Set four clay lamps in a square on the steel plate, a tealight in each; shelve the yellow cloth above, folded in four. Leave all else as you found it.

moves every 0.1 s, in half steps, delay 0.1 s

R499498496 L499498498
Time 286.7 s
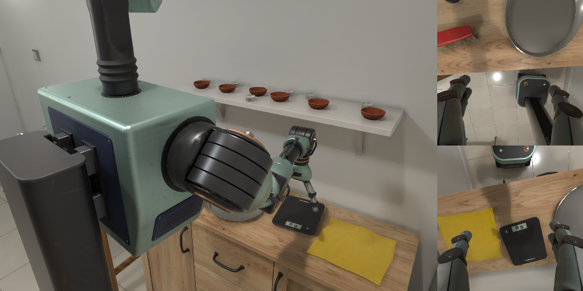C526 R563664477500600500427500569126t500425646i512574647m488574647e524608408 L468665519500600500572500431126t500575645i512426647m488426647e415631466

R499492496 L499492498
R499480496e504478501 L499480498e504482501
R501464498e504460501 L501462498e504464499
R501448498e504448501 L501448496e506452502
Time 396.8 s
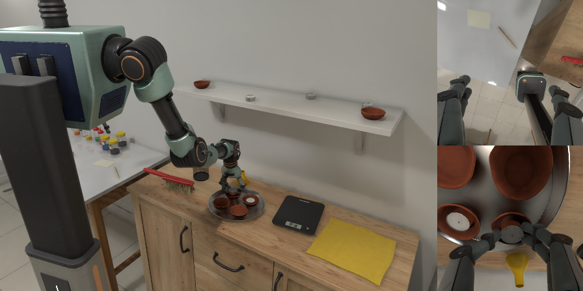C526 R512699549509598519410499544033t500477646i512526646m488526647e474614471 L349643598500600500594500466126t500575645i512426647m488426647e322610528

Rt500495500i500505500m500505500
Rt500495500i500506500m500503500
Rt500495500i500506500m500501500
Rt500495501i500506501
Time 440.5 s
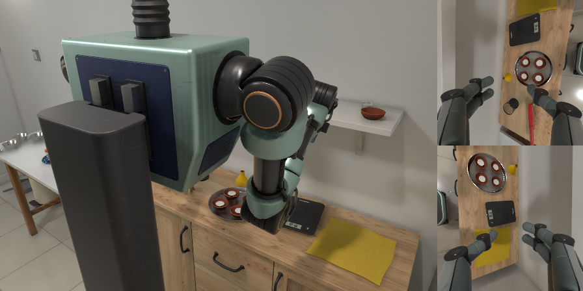C526 R570611471508584554549450571041t500470646i512529646m488528647e524614397 L505609522545584529451550429056t500537645i512465647m488465647e445613457

B491430472
B491434473
B492441476
B493447479
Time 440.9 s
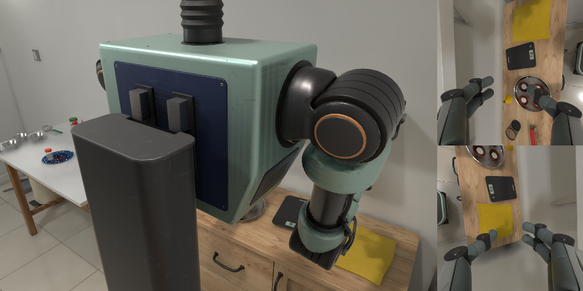C526 R598611443511584553555450567041t500470646i512529646m488528647e547614373 L538609498547585525445550433056t500537645i512465647m488465647e472613439

B495453482
B495463485
B496472488
B498481492
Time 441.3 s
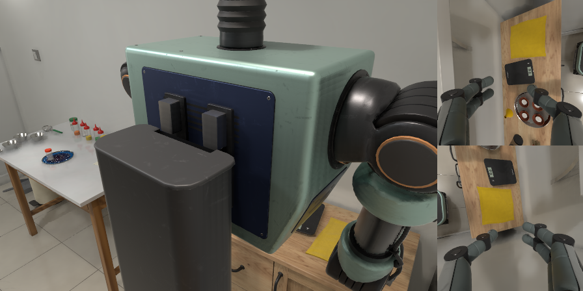C526 R614611424514584553558450564041t500470646i512529646m488528647e560614356 L556609483548585523442550436056t500537645i512465647m488465647e490613425

B500491496
hold
hold
hold
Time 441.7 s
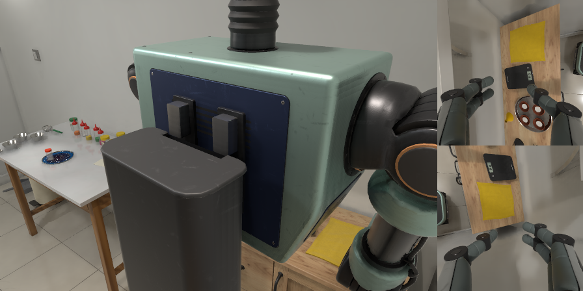C526 R617611421515584553559450564041t500470646i512529646m488528647e564614351 L560609480549585522442550436056t500537645i512465647m488465647e494613422

R499498496
hold
hold
hold
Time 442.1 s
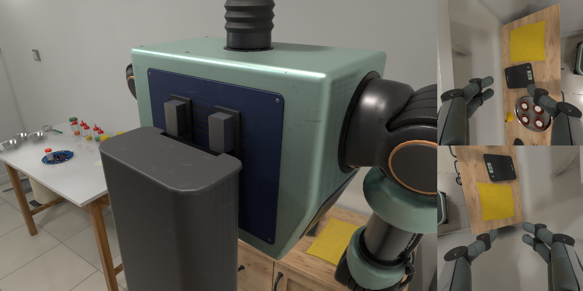C526 R617611421515584552558450564041t500470646i512529646m488528647e564614351 L559609480549584522442550436056t500537645i512465647m488465647e494613422

hold
hold
hold
hold
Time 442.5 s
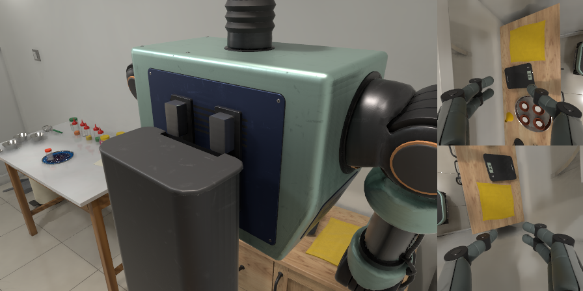C526 R617611421515584552558450564041t500470646i512529646m488528647e564614351 L559609480549584522442550436056t500537645i512465647m488465647e494613422

R499504496 L499504496
R499512498e502514501 L499512498e501514502
R499520498e503524503 L499520498e501524502
R498528499e503532503 L498528499e503532505
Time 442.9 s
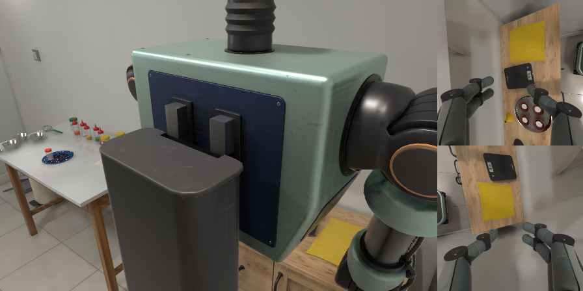C526 R617613421515584553558450564041t500470646i512529646m488528647e564615350 L559611480549584522442550436056t500537645i512465647m488465647e494614421

R498534499e502536501 L498534499e501536502
R499542498e500542500 L499542498e500542500
R499548498e499544498 L499548498e499544498
R499552498e497546495 L499552498e497546497
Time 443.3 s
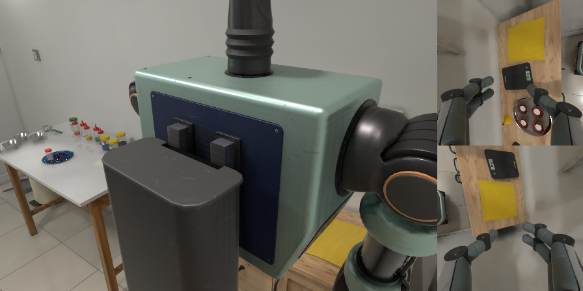C526 R617621421515584552558450564041t500470646i512529646m488528647e564623351 L559619480549584522442550436056t500537645i512465647m488465647e494621422

R499550498e499546496 L499548498e496546499
R499544498e502544501 L499544498e500544500
R498540499e503542503 L498540499e501542502
R498540499e501542502 L498540499e501542502
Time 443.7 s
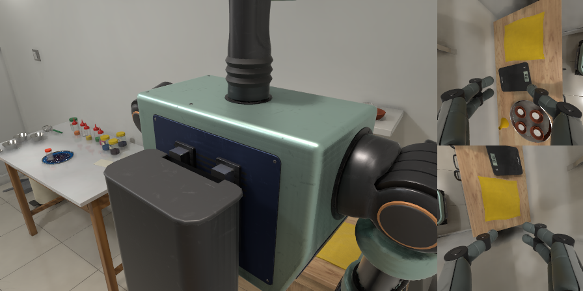C526 R617631421515584552558450564041t500470646i512529646m488528647e563632350 L559629480549584522442550436056t500537645i512465647m488465647e493631421

R498542499e502544501 L499542498e499544502
R499540498e504544501 L499542498e502544501
R499540498e502542501 L499540498e502542501
R499542498e502544501 L499542498e501544502
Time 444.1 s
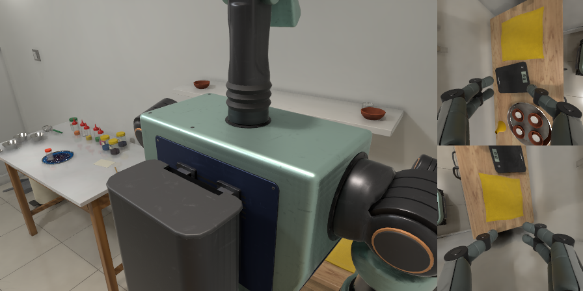C526 R617640421515584552558450564041t500470646i512529646m488528647e563641350 L559638480549584522442550436056t500537645i512465647m488465647e493640421

R499544498e502544501 L499544498e500544500
R498542499e502544501 L499542498e501544502
R498540499e504544501 L498540499e501544502
R499544498e502544501 L498542499e501544502
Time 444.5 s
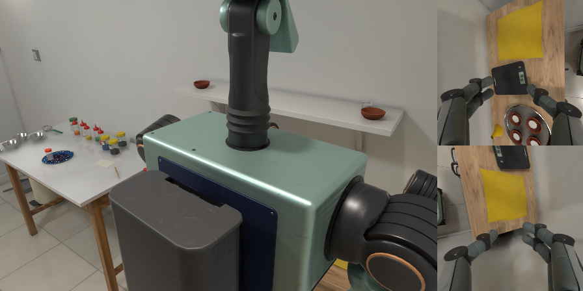C526 R617649421515584553558450564041t500470646i512529646m488528647e563650350 L559647480549584522442550436056t500537645i512465647m488465647e493649421

R499542498e502542501 L498542499e501542502
R499542498e502544501 L499542498e502544501
R498542499e502544501 L499542498e502544501
R500540500e504542501 L499540498e502542501
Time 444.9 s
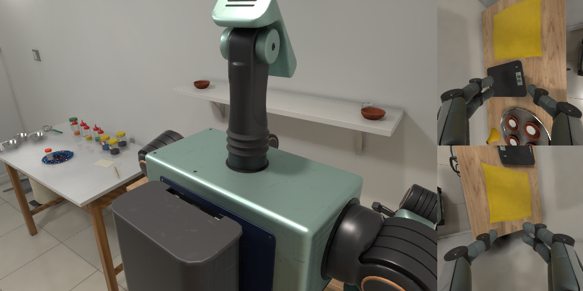C526 R617658421515584552558450564041t500470646i512529646m488528647e563659350 L559656480549584522442550436056t500537645i512465647m488465647e493658421

R499540498e502542501 L499540498e501542502
R499540498e502542501 L499540498e501542502
R499544498e500544500 L500544500e499544502
R498544499e502544501 L498544499e500544500
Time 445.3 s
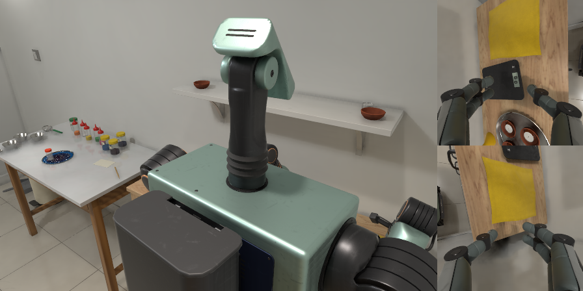C526 R617667421515584552558450564041t500470646i512529646m488528647e563668350 L559665480549584522442550436056t500537645i512465647m488465647e494667421

R498542499e502544501 L499542498e500544500
R498540499e502544501 L499540498e502544501
R499538498e503542503 L499538498e503542503
R499542498e502544501 L498542499e501544502
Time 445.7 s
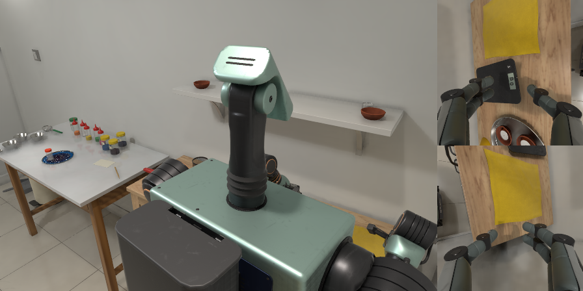C526 R617676421515584553558450564041t500470646i512529646m488528647e563677350 L559674480549584522442550436056t500537645i512465647m488465647e494676421

R499544498e502544501 L498544499e499544502
R498542499e502544501 L498542499e499544502
R500540500e504542501 L499540498e502542501
R501540498e504542501 L501540498e502542501
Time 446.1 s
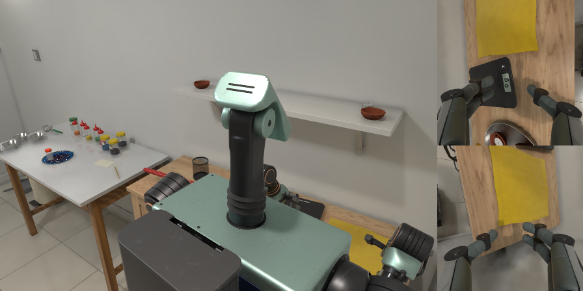C526 R617685421515584552558450564041t500470646i512529646m488528647e563686350 L559683480549584522442550436056t500537645i512465647m488465647e493685421

R499536498e503542503 L501536498e503540503
R499528498e506540508 L498528499e506538508
R498520499e505530506 L498520499e505528506
R498514499 L498514499
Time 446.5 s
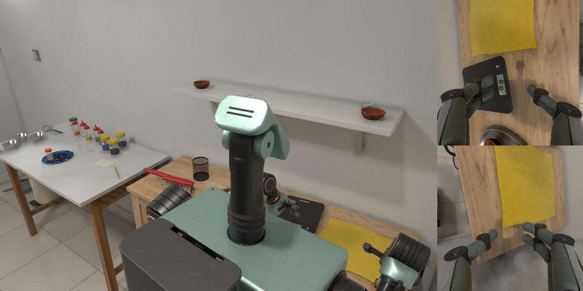C526 R617692421515584553558450564041t500470646i512529646m488528647e564694351 L559690480549584522442550436056t500537645i512465647m488465647e494693422

hold
hold
L499500498
hold
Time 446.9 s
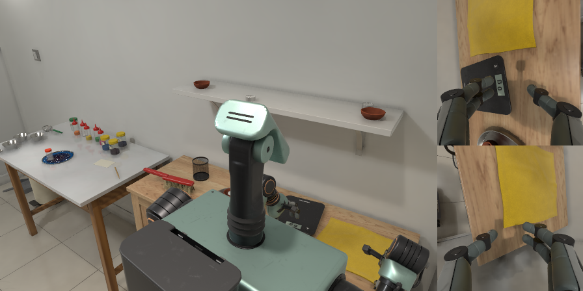C526 R617693421515584553558450564041t500470646i512529646m488528647e564696351 L559691480549584522442550436056t500537645i512465647m488465647e494695422

hold
R506500508498500501500t500496500i500504500m500505500 L510498503
R511500520496500501500t500493500i500507500m500508500 L522498509498498501500
R520500533491500502500 L540500514496498505500
R526502541489500503500 L547502516496496507500
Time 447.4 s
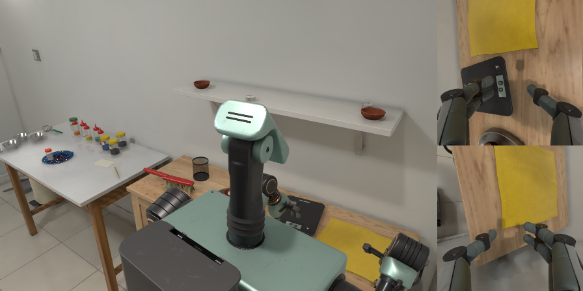C526 R618693423514585551559451564047t500467646i512531646m488531647e565695353 L561691481548585522442550436056t500537645i512465647m488465647e496694422

R529500550485500502500 L557502519495496509500
R530500553482500503500 L561502520493494510500
R530500555480500505500 L564504517492494512500
R530504555478500504500 L564504510489492516500
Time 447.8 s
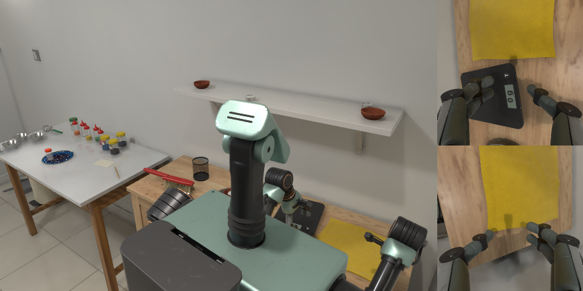C526 R623694433512590542560459569055t500464646i512535646m488536647e571689363 L572693485542589520441543432056t500537645i512465647m488465647e508688424

R528504552476500505500 L560506503489492517500
R528504548476498505500 L555506497488492519500
R524506538477498506500 L545508495489494522500
R520506533480498505500 L540506493489494522500
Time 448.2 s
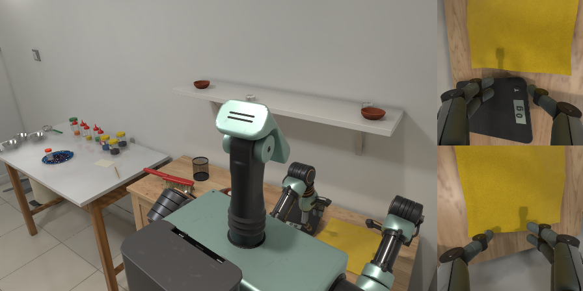C526 R630695443508596526561475575055t500464646i512535646m488536647e581678375 L585695486529595514440530426056t500537645i512465647m488465647e520678428

R515504527480498505500 L534508491488494519500
R512504522482498505500 L529508492488494519500
R509504517484498506500 L521508492491496518500
R509504513486498504500 L517506492493496517500
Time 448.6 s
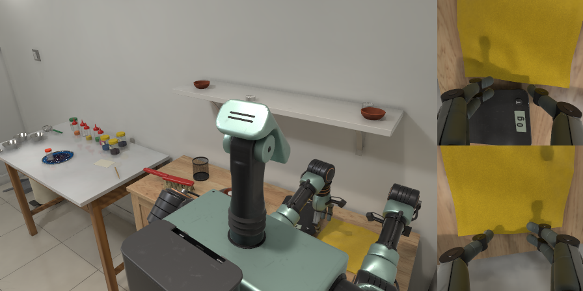C526 R633697449504599511560489579055t500464646i512535646m488536647e587667382 L592697485514599507440514422056t500537645i512465647m488465647e527667433

R505502510489498503500 L513508491494498513500
R503502505491498502500 L510506493495498511500
R501500502493500502500 L507504492496498507500
R500500500496500501500 L504500493496500505500
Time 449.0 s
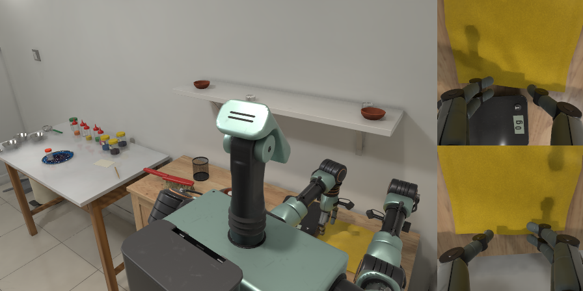C526 R635698452501600502559497581055t500464646i512535646m488536647e591658386 L595699483503600502440504420056t500537645i512465647m488465647e531659436

hold
hold
hold
hold
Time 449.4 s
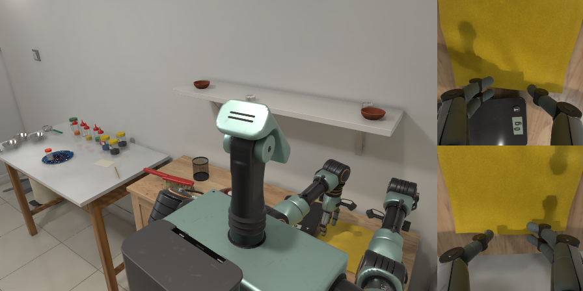C526 R635698452501600500559499581055t500464646i512535646m488536647e592656386 L596699483501600500440501420056t500537645i512465647m488465647e532657437

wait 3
R496508499 L496508499
R496516499498500499500 L496516499500498500500
R498520499 L496522499
R499518502500500500500 L498518499
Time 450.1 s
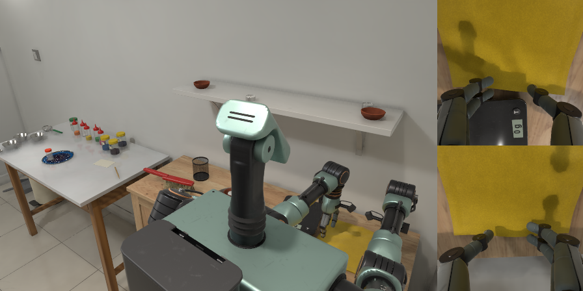C526 R635701452501600499559500581055t500464646i512535646m488536647e592657386 L595701483501600500441501419056t500537645i512465647m488465647e532658437

R498518499 L499518498
R496516499 L499516498500500500500
R498514499 L497514497
R498512499 L499510498
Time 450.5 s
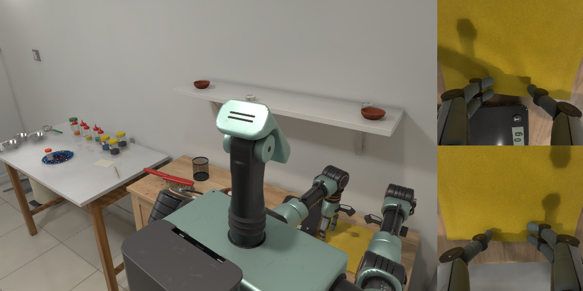C526 R635705452501600500559500581055t500464646i512535646m488536647e592657386 L595705483500600500441500419056t500537645i512465647m488465647e531659437

R500508500 L499508498
R498506499 L498506499
hold
R499504498m500501500
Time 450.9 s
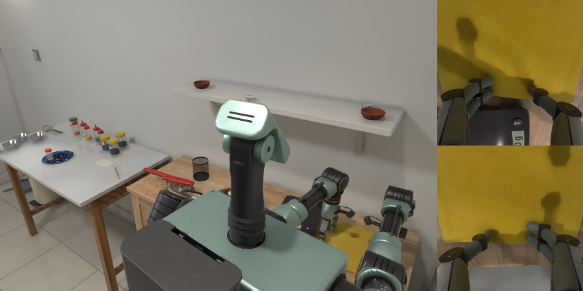C526 R635706453501600500559500581055t500463646i512535646m488535647e592657386 L595707483501600500441501419056t500537645i512465647m488465647e531659437

hold
Ri500501501 Lt500499500
Rt500504500i500497500m500496500 Lt500496500i500504500m500504500
Rt500505500i500495500m500495500 Lt500495500i500505500m500505500
Lt500495500
Rt500505500i500495500m500495500 Lt500495500i500505500m500505500
Rt500505500i500495500m500495500 L497500497t500495500i500505500m500505500
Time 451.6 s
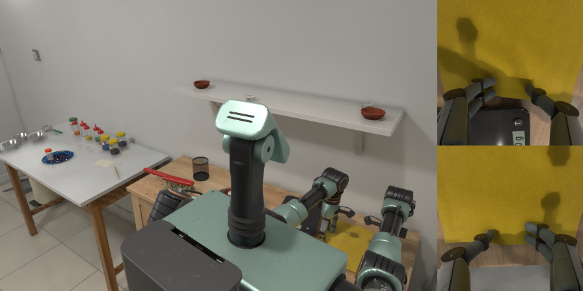C526 R635706453501600500559499581048t500467646i512531646m488532646e592657386 L596707483501600501441501419048t500533645i512468647m488468647e531659437

Rt500505500m500495500 Lt500495500i500505500m500505500
Rt500505500i500495500m500495500 Lt500495500i500505500m500505500
Rt500505500m500495500 Lt500495500i500505500m500505500
Rt500505500i500496500m500495500 Lt500495500i500505500m500505500
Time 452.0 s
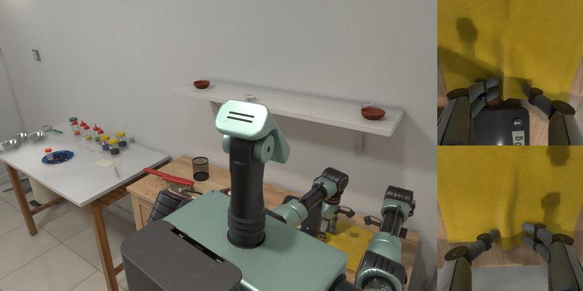C526 R635706453501600500559499581039t500471646i512527646m488527646e592657386 L595707483501600500441501419038t500528646i512473647m488473647e531659437

Rt500505500i500496500m500495500 Lt500495500i500505500m500505500
Rt500505500i500496500m500495500 Lt500495500i500505500m500505500
Rt500505500i500496500m500495500 Lt500495500i500505500m500505500
Rt500505500i500496500m500496500 Lt500495500i500505500m500505500
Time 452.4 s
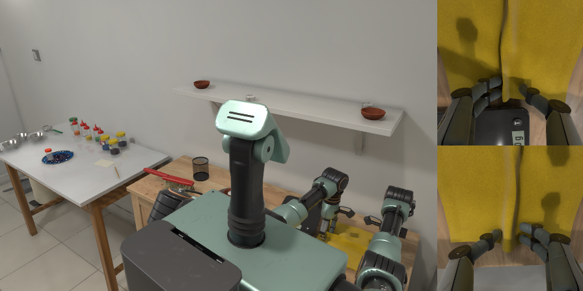C526 R635706453501600500559500581029t500476646i512523646m488522646e592657386 L595707483501600500441501419027t500522646i512478647m488478647e531659437

Rt500505500i500496500m500496500 Lt500495500i500505500m500505500
Rt500505500i500496500m500496500 Lt500495500i500505500m500505500
Rt500505500i500496501m500496501 Lt500495500i500505500m500505500
Rt500505500i500496501m500496501 Lt500495500i500505500m500505500
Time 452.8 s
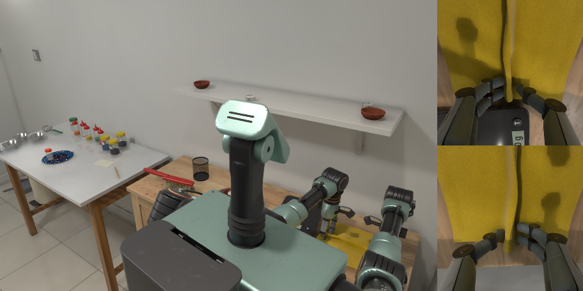C526 R635706453501600500559500581020t500482646i512519646m488518646e592656386 L595707483501600500441501419017t500517646i512483647m488483647e531659437

Rt500505500i500496500m500495500 Lt500494500i500505500m500505500
Rt500505500i500495500m500494500 Lt500494500i500505500m500505500
Rt500505500i500494500m500494500 Lt500494500i500506500m500505500
Rt500505500m500494500 Lt500494500i500506500m500506500
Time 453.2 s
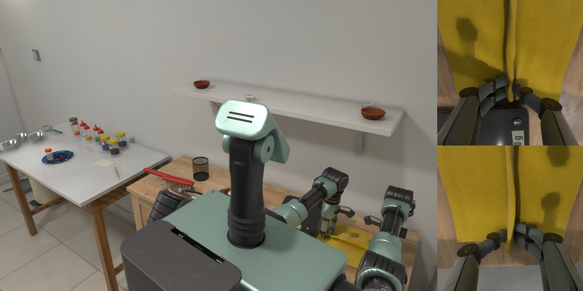C526 R635706453501600500559499581009t500487646i512514647m488513647e592656386 L595707483501600500441501419008t500512646i512487647m488488647e531659437

Rt500505500i500495500m500494500 Lt500500499i500507499m500506499
Rt500506500i500495500m500494500 Li500508499m500507499
Rt500506500i500494500m500493500 Li500508499m500508499
Rt500501499i500494499m500497499 Li500508499m500507499
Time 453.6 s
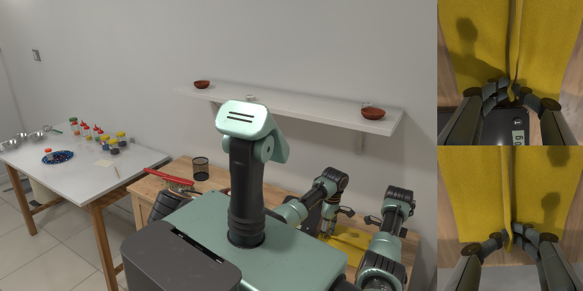C526 R635706453501600500559499581003t500490647i512510647m488510648e592656386 L596707483501600500441501419004t500512646i512491648m488491648e531659437

Ri500493499 Li500508499m500507499
Ri500492499 Lt500497499i500504498m500504498
Lt500493498i500506497m500506498
Rt500506498i500496498m500495498 Lt500489496i500508496m500508496
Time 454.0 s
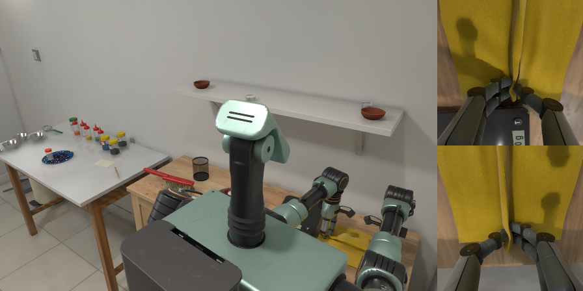C526 R635706453501600500559499581003t500488646i512507648m488509647e592656386 L596707483501600500441501419003t500514646i512494648m488494648e531659437

R495502494t500513495i500492495m500490496 L496500499t500483493i500513494m500512494
R495498494t500520490i500487492m500485493 L496496499t500477489i500518491m500518491
R497492495t500524487i500482491m500482491 L498490499
R499484498m500482491 L498484499i500518491
R500474500 L500474500t500478489m500517491
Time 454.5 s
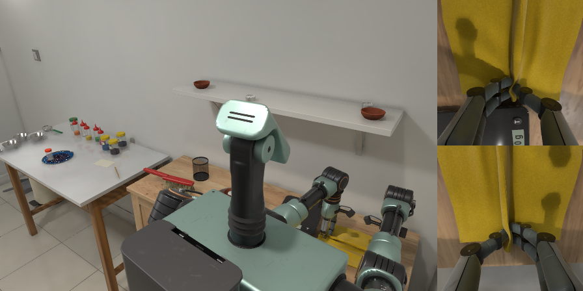C526 R635705453501600500559500581000t500490646i512507647m488508647e592657386 L595706483501600500441500419000t500512646i512495647m488495647e531659437

R501470502 L499468502
R503468505502500499500 L503466505502500499500
R506464508505500497500 L506464508505500497500
R511462512508500494500 L509464513508500494500
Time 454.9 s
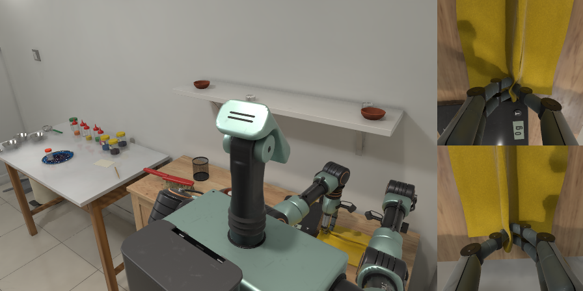C526 R636700454501600500559499581000t500490646i512506647m488508647e593654387 L596701483501600501441501419000t500512646i512495647m488495647e532657438

R514462515511500491500 L514464517512500493500
R518464518514500489500 L515466519515500492500
R517466520514498489500i500483491 L517468520515500490500
R519468520515498490500 L517468522516500488500
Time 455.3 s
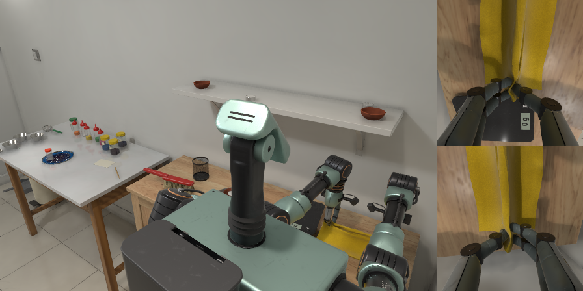C526 R639693457506600507559490580000t500490646i512506647m488508647e593653388 L599694487505600508441510420000t500512646i512495647m488495647e533654438

R519470522516500488500 L519468522516500488500
R519470520516502488500 L517470522515500490500
R517470520515500490500 L519470522515500490500
R516472517514500489500 L515474521514500489500
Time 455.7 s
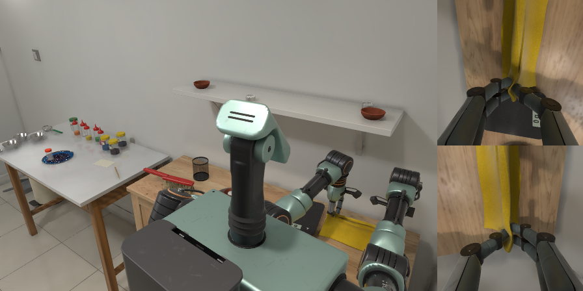C526 R643687462514597518558478579000t500490646i512507647m488508647e593653388 L604688492513597519442523421000t500511646i512495647m488495647e534654437

R514476517514500489500 L513474519514502489500
R513480519513500491500 L511478518514502489500
R512482516511500491500 L510480515513500491500
R513484514510500493500 L510484515510500493500t500479489
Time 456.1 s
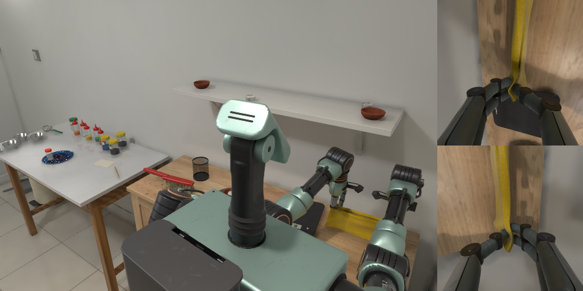C526 R647683467520594527556467576000t500491645i512507647m488508647e593653388 L607683497520594527444534425000t500511646i512495647m488495647e534653437

R509486513510500493500 L509486513510500493500
R509488511510500493500 L507488512510500493500
R507490510508500494500 L507490510508500494500
R506490508508500494500 L505490510508500494500
